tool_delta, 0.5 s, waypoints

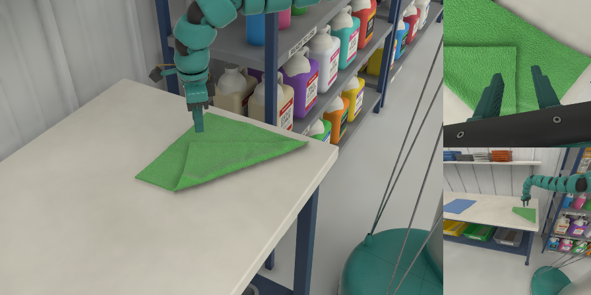R -94 694 980, -1 100 5, -15 -5 99, 38. Camera 769, -3 62 78, 100 5 0

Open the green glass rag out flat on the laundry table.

R498493548499500506500
